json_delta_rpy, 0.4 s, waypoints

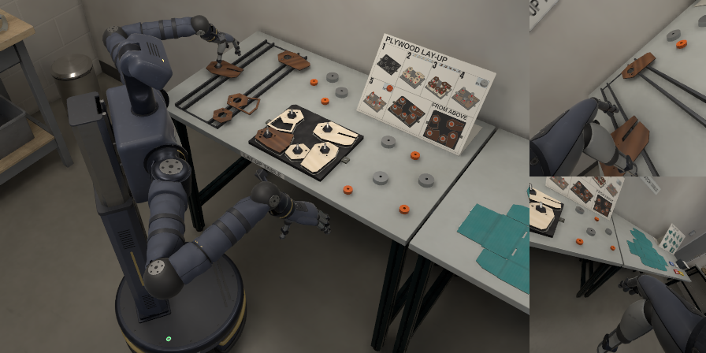R 381 -418 155, 0 0 -100, 100 0 0, 96, tips 15 -12 123, 21 106 124, 4 106 125, -13 107 122, -28 104 102. L 427 559 92, 2 0 -100, -88 -47 -2, 94, tips 15 8 124, 24 -101 126, 6 -101 125, -10 -40 66, -21 -39 59. Base. Camera 39 -1302 1351, 18 67 -72, 95 -31 -4

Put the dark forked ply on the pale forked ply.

{"right": {"position": {"x": 0.2, "y": -0.1, "z": 0.0}, "thumb": {"thumb_x": 0.0, "thumb_y": 0.1, "thumb_z": 0.0}}, "left": {"position": {"x": -0.7, "y": 20.8, "z": -31.2}, "rotation": {"roll": 0.1, "pitch": 0.2, "yaw": 7.9}, "thumb": {"thumb_x": 0.0, "thumb_y": 0.0, "thumb_z": 0.1}, "index": {"index_x": -0.1, "index_y": 0.9, "index_z": 0.1}, "middle": {"middle_x": 0.0, "middle_y": -0.7, "middle_z": 0.0}, "ring": {"ring_x": -0.1, "ring_y": -0.1, "ring_z": -0.5}, "little": {"little_x": 0.2, "little_y": -0.2, "little_z": -0.4}}}
